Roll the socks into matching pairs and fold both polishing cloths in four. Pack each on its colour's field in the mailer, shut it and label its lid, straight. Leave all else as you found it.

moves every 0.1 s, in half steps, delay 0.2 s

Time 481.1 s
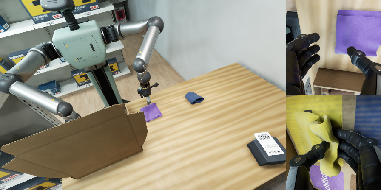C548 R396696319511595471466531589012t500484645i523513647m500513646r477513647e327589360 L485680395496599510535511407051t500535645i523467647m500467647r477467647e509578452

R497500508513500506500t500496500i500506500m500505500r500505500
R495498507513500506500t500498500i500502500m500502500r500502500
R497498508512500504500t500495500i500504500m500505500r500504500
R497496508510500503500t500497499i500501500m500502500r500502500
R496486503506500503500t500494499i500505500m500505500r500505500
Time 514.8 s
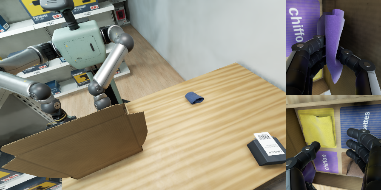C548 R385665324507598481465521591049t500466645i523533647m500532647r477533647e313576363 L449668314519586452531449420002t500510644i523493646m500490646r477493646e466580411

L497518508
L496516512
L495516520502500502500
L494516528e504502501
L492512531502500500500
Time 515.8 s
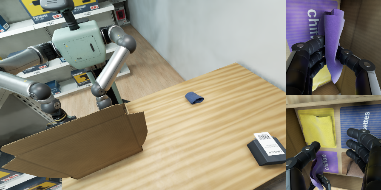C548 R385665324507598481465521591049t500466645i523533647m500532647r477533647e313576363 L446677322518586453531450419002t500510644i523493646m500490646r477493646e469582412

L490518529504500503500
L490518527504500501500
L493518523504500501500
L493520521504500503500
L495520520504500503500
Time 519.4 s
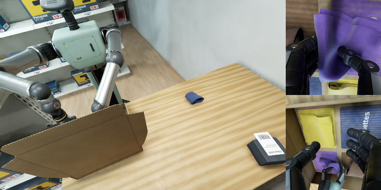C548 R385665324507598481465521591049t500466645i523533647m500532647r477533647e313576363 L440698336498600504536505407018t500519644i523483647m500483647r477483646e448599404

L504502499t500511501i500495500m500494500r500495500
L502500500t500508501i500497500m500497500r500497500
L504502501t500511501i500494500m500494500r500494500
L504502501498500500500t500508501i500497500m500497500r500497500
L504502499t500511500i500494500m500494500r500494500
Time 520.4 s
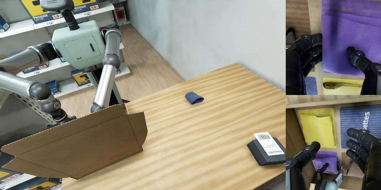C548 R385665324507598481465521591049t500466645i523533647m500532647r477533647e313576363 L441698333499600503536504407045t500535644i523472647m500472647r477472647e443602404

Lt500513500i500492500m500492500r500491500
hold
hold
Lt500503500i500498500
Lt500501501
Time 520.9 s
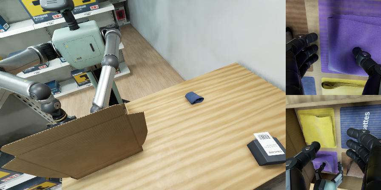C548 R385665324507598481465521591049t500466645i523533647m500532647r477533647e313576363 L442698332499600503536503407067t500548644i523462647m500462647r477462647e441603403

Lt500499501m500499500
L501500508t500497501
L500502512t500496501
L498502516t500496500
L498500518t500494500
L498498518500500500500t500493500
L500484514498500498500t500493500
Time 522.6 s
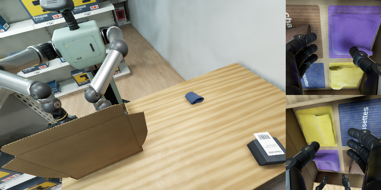C548 R387664326508598483474519595053t500464645i523535646m500534647r477534646e315574363 L442676338505600498529497404060t500540645i523462647m500462647r477462647e459582408

R520490517506522497500t500498500i500501500m500502500r500502500e528480504 L524446533505510495500e508444517
R522490517507524495500t500495500i500504500m500505500r500504500e526488501 L526454536505510495500e510454517
R524492519507524495500t500498500i500502500m500502500r500501500 L526464536504510497500
R528492520507526495500t500495500i500505500m500505500r500505500 L526472536502510498500
R530494520507526495500t500498500i500502500m500501500r500502500 L528478536498512498500t500501500i500499500m500499500r500499500
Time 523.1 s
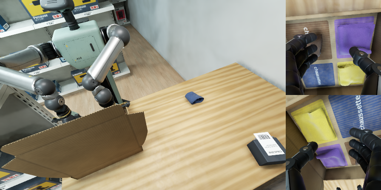C548 R393662330508599487495514599062t500460645i523539646m500539647r477539646e319571363 L449663346510599501520499402060t500540645i523462647m500462647r477462647e464569413

R531494522509526495500t500495500i500505500m500504500r500505500e530496502 L527478538496512497500
R533492523509528495500t500498500i500502500m500501500r500502500e532488504 L529478540496512497500
R536492521507528495500t500495500i500505500m500505500r500505500e530496502 L533480541496512499500t500501500i500499500m500499500r500499500
R536496521507530495500t500498500i500501500m500502500r500501500 L537484541496510499500t500502500i500499500m500499500r500499500
R538498521509530495500t500495500i500504500m500505500r500504500 L539486541496510497500
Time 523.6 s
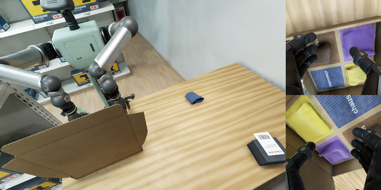C548 R402660335510599491522506597069t500456645i523543646m500542647r477543646e326570364 L457657356512599497509496400061t500540645i523461647m500461647r477461647e477562423

R538498519509530493500t500498500i500501500m500502500r500502500 L539484541496512497500i500499500m500499500r500499500
R538500521507530495500t500495500i500505500m500505500r500505500 L539484543496512497500i500499500m500499500r500499500
R540500521504530499500t500498500i500502500m500502500r500502500 L539486543496512497500t500501500i500498500m500498500
R545502524502530498500t500495500i500505500m500505500r500505500e551498509 L543486544496510499500r500499500
R547504524502530498500t500498500i500502500m500501500r500501500e553492513 L545488544496510499500t500501500r500498500e538492551
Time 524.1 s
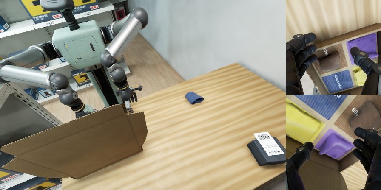C548 R411660340512599495546499589078t500452645i523547647m500547647r477547647e332573363 L467654365513599492499492400064t500542645i523460647m500460647r477460647e487559433

R545504524504530501500t500495500i500505500m500504500r500504500e553500511 L544490546496512497500e535492553
R545504524504530499500t500499500i500501500m500501500r500501500e551512509 L544490546496512497500t500501500m500499500
R545506524502528498500t500496500i500504500m500504500r500504500e551514511 L545492544496510499500
R545508524502528500500t500499500i500501500m500501500r500501500 L543492544496508499500t500501500i500499500
R547508524502526500500t500495500i500504500m500504500r500504500 L543492542496508497500t500501500
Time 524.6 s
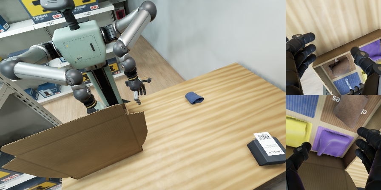C548 R425662346511599495570496572085t500448645i523551647m500550647r477550647e345573366 L480652377513598487488488401066t500542645i523459647m500459647r477459647e499557448

R548510522502526498500t500499500i500501500m500501500r500501500e554510519 L543494542498510498500
R546510520502524498500t500495500i500504500m500504500r500504500 L543494542498510498500t500501500
R542510520502522498500t500499500i500501500m500501500r500501500 L541494542496508497500i500499500m500499500r500499500
R540510521502522498500t500495500i500504500m500505500r500505500 L541494540496508497500t500501500
R540510519502522498500t500499500i500501500m500501500r500501500 L541496538498508498500t500501500e518514551
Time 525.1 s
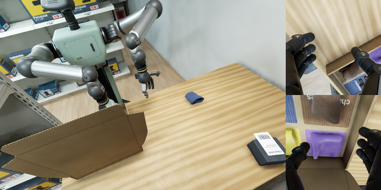C548 R439665352510599495586494551093t500444645i523555647m500554647r477554647e361577371 L493650389513597482479485404067t500543645i523458647m500458647r477458647e509561469

R538508517502520498500t500495500i500504500m500504500r500505500e549508529 L538498535498506500500e514512546
R532508514502516500500t500493500i500507500m500507500r500507500e543498528 L530498530498504500500e511516538
R517502508500508500500t500490500i500510500m500510500r500510500 L516496518
Rt500489500i500511500m500511500r500511500 L503498506500502498500
R494498499t500488499i500511499m500510499r500509500
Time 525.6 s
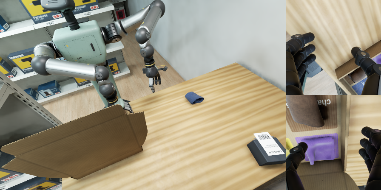C548 R449668356509599495593493537107t500437646i523562647m500562647r477562647e372578377 L503650397512597479474483405068t500544645i523458647m500458647r477458647e513565481

Ri500508500m500507500r500507500 L494498499
Ri500504500m500504500
Rt500498500m500502500
R499498504 L497496504
L496496501
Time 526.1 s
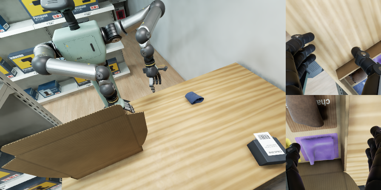C548 R449668355509599495593493537126t500426645i523573647m500573647r477573647e371578377 L503650397513597479473483405068t500544645i523458647m500458647r477458647e513565481

hold
R496498501
hold
hold
B500502500
B500507500
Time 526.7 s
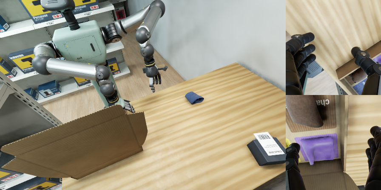C548 R449668356509599495593493537126t500425645i523573647m500573647r477573647e372578377 L503650397513597479473483405068t500544645i523458647m500458647r477458647e513565481

B500513500
B500520500
B500526500
B500533500
B500538500
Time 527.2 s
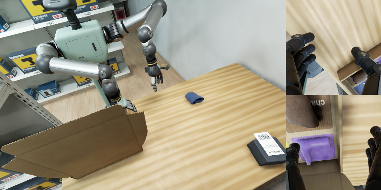C548 R455668358510599495593493537126t500425645i523573647m500573647r477573647e380578380 L508650399513597479473483405068t500544645i523458647m500458647r477458647e521565484

B500543500
B500548500
B500552500
B500555500
B500558500
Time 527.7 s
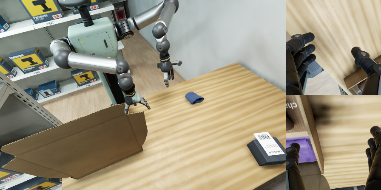C548 R477668367510599495593493537126t500425645i523573647m500573647r477573647e402578389 L530650408513597479473483405068t500544645i523458647m500458647r477458647e544565493

B500560500
B500562500
B500563500
B500565500
B500565500
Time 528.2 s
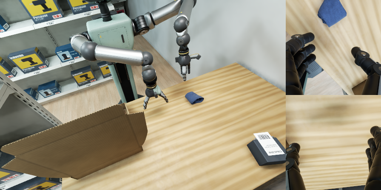C548 R507668379509599495593493537126t500425645i523573647m500573647r477573647e433578401 L561650420513597479473483405068t500544645i523458647m500458647r477458647e575565505

B500563500
B500561500
B500559500
B500556500
B500552500
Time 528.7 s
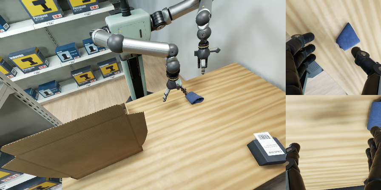C548 R536668390509599495593493537126t500425645i523573647m500573647r477573647e459578411 L590650431512597479473483405068t500544645i523458647m500458647r477458647e600565515

B500548500
B500543500
B500537500
B500531500
B500526500
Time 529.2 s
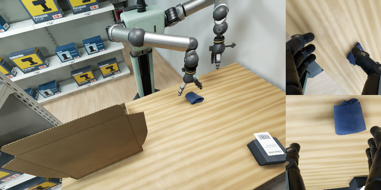C548 R564668401509599495593493537126t500425645i523573647m500573647r477573647e488578422 L618650442512597479473483405068t500544645i523458647m500458647r477458647e630565526

B500520500
B500514500
B500507500
hold
hold
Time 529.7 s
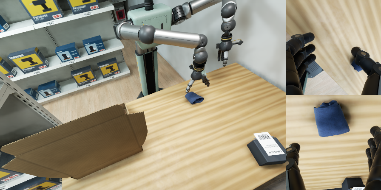C548 R575668405509599495593493537126t500425645i523573647m500573647r477573647e497578426 L628650446512597479473483405068t500544645i523458647m500458647r477458647e639565530

hold
hold
hold
R499510504500498500500
R497520504500496502500
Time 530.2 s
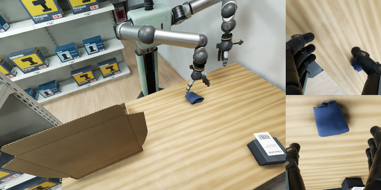C548 R574668405510599495593493537126t500425645i523573647m500573647r477573647e497578426 L628650446513597479473483405068t500544645i523458647m500458647r477458647e639565530

R495526505502494502500
R497530508502494502500
R497536508502494502500
R499538508501492504500
R499538506501492504500
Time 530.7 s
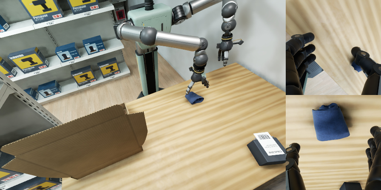C548 R575674406508600496591494541126t500425645i523573647m500573647r477573647e500583427 L628650446513597479473483405068t500544645i523458647m500458647r477458647e639565530

R499536504502492502500
R496540503502492502500
R496540503502492502500t500501500i500499500m500499500
R496540503500494502500
R496536501t500501500i500499500r500499500
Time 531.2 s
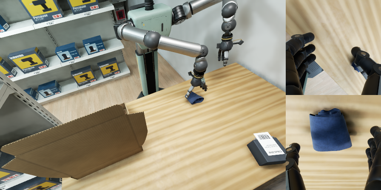C548 R575684407505600498588497547126t500425645i523573647m500573647r477573647e503589429 L628650446513597479473483405068t500544645i523458647m500458647r477458647e639565530

R496534503t500503501i500499500m500499500
R496532501t500506502i500497501m500497501r500497501
R496528501t500501500i500499500m500501500r500501500
R496524501t500503501i500498500m500499500r500499500
R496512501t500498499i500501499m500500499r500500499
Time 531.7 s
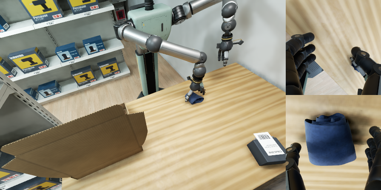C548 R575695407504600499587497549125t500428646i523571647m500571647r477572647e505595430 L628650446513597479473483405068t500544645i523458647m500458647r477458647e639565530

R496504501t500498499
Ri500501500
Rt500500499i500498500m500499500r500499500
Rt500502500i500499500m500499500r500499500
Rt500504501i500497501m500498501r500497501
Rt500501500i500499500m500499500r500499500
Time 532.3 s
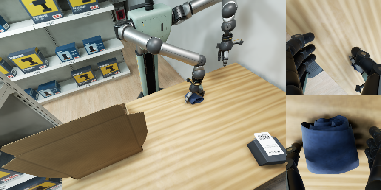C548 R574698407504600499587497549118t500432646i523567647m500568647r477568647e506598430 L628650446513597479473483405068t500544645i523458647m500458647r477458647e639565530

Rt500501500
Rt500505502i500497501m500497501r500498501
Rt500500499i500499500m500499500r500499500
Rt500501500
Rt500504501i500498500m500498500r500497500
Rt500499499i500500499m500500499r500500499
Rt500501500i500500499m500500499r500501500
Rt500505500i500498500m500498500r500498500
Rt500501499i500498500m500498500r500497500
Rt500501500i500499500r500499500
Rt500504501i500496501m500496501r500498501
Rt500500499i500499500m500498500r500499500
Rt500502500i500498500
Rt500505501i500497500m500497500r500496500
Rt500500499i500498500m500499500r500500499
Rt500502500i500497500m500497500r500497500
Rt500499500i500499500m500499500r500501500
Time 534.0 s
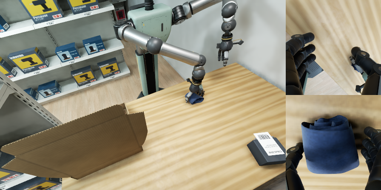C548 R574698407504600499587497549107t500437646i523562647m500562647r477563647e506598430 L628650446513597479473483405068t500544645i523458647m500458647r477458647e639565530

Rt500504500i500498500m500497500r500498500
Rt500501500m500499500
Rt500502500r500499500
Rt500506500i500496500m500497500r500497500
Rt500498500i500501500m500501500r500501500
Rt500502500i500499500m500498500r500498500
Rt500498500i500499500m500499500r500499500
Rt500503500i500497500m500496500r500496500
Rt500502499r500496500
Rt500503500i500499500m500499500r500499500
Rt500499500
Rt500499500r500500499
Rt500504500i500498500m500497500r500497500
Rt500501500i500499500m500499500r500499500
Rt500502500r500499500
Rt500505500i500497500m500498500r500497500
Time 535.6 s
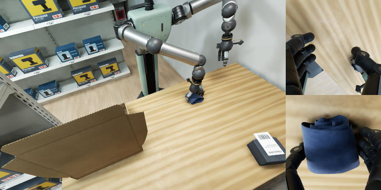C548 R574698407504600499587497549093t500444645i523555647m500554647r477555647e506598430 L628650446513597479473483405068t500544645i523458647m500458647r477458647e639565530

Rt500510500i500495500m500495500r500494500
Rt500511500i500494500m500494500r500494500
Rt500510500i500495500m500494500r500494500
Rt500508499i500495500m500495500r500495500
Rt500506499i500495500m500496500r500495500
Rt500506499i500495500m500496500r500495500
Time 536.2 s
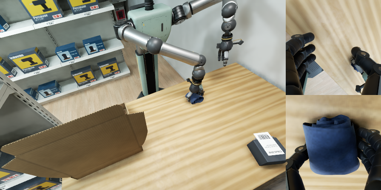C548 R574698407504600499587497549077t500454646i523549647m500548647r477549647e506598430 L628650446513597479473483405068t500544645i523458647m500458647r477458647e639565530

Rt500506500i500495500m500495500r500495500
Rt500509500i500492500m500492500r500492500
Rt500509499i500492499m500491499r500491499
Rt500509498i500491499m500491499r500491499
Rt500509498i500492499m500491499r500491499
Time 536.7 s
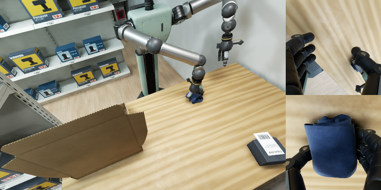C548 R574698407504600499587497549058t500464645i523540647m500539647r477539646e506598430 L628650446513597479473483405068t500544645i523458647m500458647r477458647e639565530

Rt500509499i500492500m500492500r500492500
Rt500508499i500493500m500493500r500493500
Rt500507499i500493500m500494500r500494500
Rt500505500m500495500r500495500
Rt500502500
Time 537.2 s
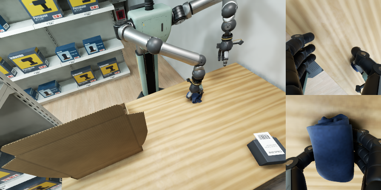C548 R574698407504600499587497549039t500473643i523530646m500530646r477529646e506598430 L628650446513597479473483405068t500544645i523458647m500458647r477458647e639565530

Rt500500501
R496498501i500498500
Rt500499501
Rt500499501r500500501
Rt500499501i500500501
hold
hold
R494498499i500499500r500499500
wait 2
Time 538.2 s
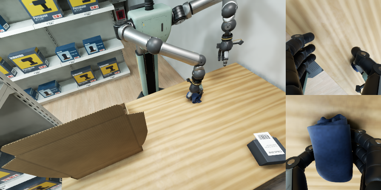C548 R574698407504600499587497549036t500473645i523527647m500526646r477526647e505598430 L628650446513597479473483405068t500544645i523458647m500458647r477458647e639565530

hold
hold
R496482501
R496466501500502500500
R494454501
R494450503
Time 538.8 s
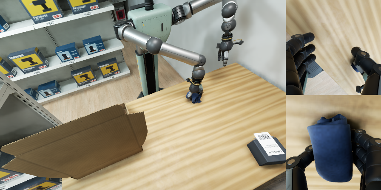C548 R574697407504600499587497549036t500473645i523527647m500526646r477526647e505597430 L628650446513597479473483405068t500544645i523458647m500458647r477458647e639565530

R492448503500502502500e500462502
R490446503e498462502
R484442502500502502500
R478440501498504500500
R470442500498504500500
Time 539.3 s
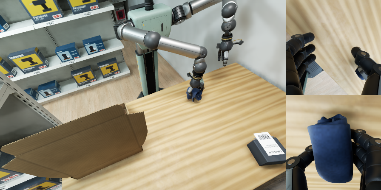C548 R572682407503600498588498547035t500473645i523527647m500526646r477526647e501585428 L628650446513597479473483405068t500544645i523458647m500458647r477458647e639565530

R460442497500504500500
R450444494500506500500e460452485
R444446493500506502500e455446488
R442452492500504502500e453456488
R442460492500504502500e451470486
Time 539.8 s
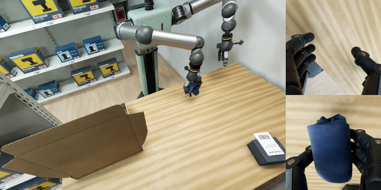C548 R564669406503600497590499544035t500473645i523527647m500526646r477526647e492576423 L628650446513597479473483405068t500544645i523458647m500458647r477458647e639565530

R444470495500504500500e455468490
R446476495500504500500e456466494
R446478493500504500500e458474495
R445480491500504500500
R447484491500504500500
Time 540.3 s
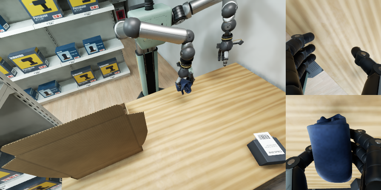C548 R550659404502600496591500540035t500473645i523527647m500526646r477526647e477565420 L628650446513597479473483405068t500544645i523458647m500458647r477458647e639565530

R449488491500504502500
R451492492500504502500
R457494492
R472496496
hold
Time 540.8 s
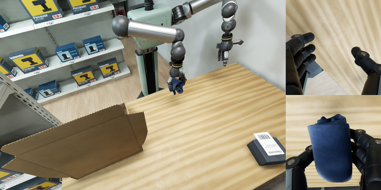C548 R536655401502600495593500537035t500473645i523527647m500526646r477526647e464561418 L628650446513597479473483405068t500544645i523458647m500458647r477458647e639565530

hold
L498498502
hold
hold
hold
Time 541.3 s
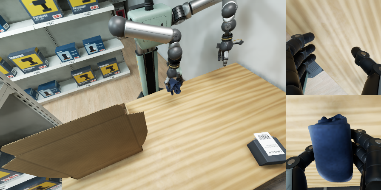C548 R533655400501600495593500537035t500473645i523527647m500526646r477526647e462561417 L628650446512597479473483405068t500544645i523458647m500458647r477458647e639565530

hold
hold
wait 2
B500499500
B500497500
B500495500
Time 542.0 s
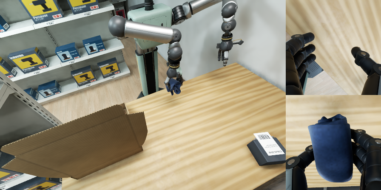C548 R533655400501600495593500537035t500473645i523527647m500526646r477526647e461561417 L628650446513597479473483405068t500544645i523458647m500458647r477458647e639565530

B500494500
B500493500
B500492500
B500491500
B500491500
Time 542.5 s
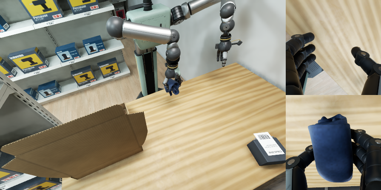C548 R530655399501600495593500537035t500473645i523527647m500526646r477526647e459561416 L625650445513597479473483405068t500544645i523458647m500458647r477458647e636565529

B500490500
B500490500
B500489500
B500490500
B500490500
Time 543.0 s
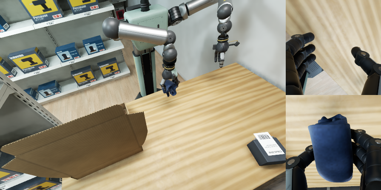C548 R525655397501600495593500537035t500473645i523527647m500526646r477526647e454561415 L620650443513597479473483405068t500544645i523458647m500458647r477458647e632565527

B500491499
B500492500
B500493500
B500493500
B500495500
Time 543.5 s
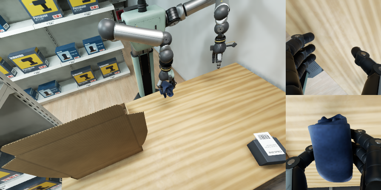C548 R520655395501600495593500537035t500473645i523527647m500526646r477526647e449561413 L616650441513597479473483405068t500544645i523458647m500458647r477458647e627565525

B500497500
B500498500
hold
B500499500
B500498500
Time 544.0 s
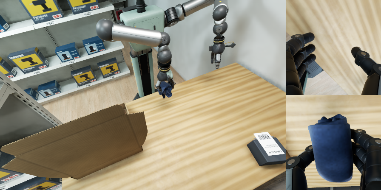C548 R518655395501600495593500537035t500473645i523527647m500526646r477526647e447561412 L614650440513597479473483405068t500544645i523458647m500458647r477458647e625565524

B500496500
B500494500
B500493500
B500493500
B500492500
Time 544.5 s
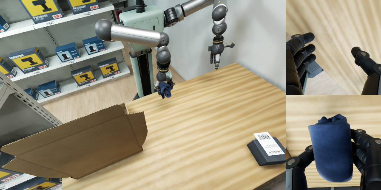C548 R516655394501600495593500537035t500473645i523527647m500526646r477526647e446561411 L612650439512597479473483405068t500544645i523458647m500458647r477458647e623565524

B500490500
B500490500
B500490500
B500490499
B500489500
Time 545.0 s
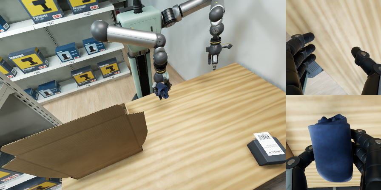C548 R512655392501600495593500537035t500473645i523527647m500526646r477526647e441561410 L607650438513597479473483405068t500544645i523458647m500458647r477458647e619565522

B500490500
B500491500
B500492500
B500492500
B500493500
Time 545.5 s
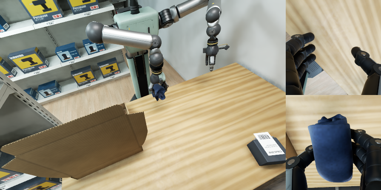C548 R507655390501600495593500536035t500473645i523527647m500526646r477526647e436561408 L602650436513597479473483405068t500544645i523458647m500458647r477458647e614565520

B500495500
B500496500
hold
hold
B500499500
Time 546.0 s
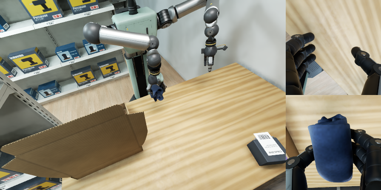C548 R504655389501600495593500537035t500473645i523527647m500526646r477526647e433561406 L599650434513597479473483405068t500544645i523458647m500458647r477458647e610565519

B500498500
B500496500
B500495500
B500493500
B500492500
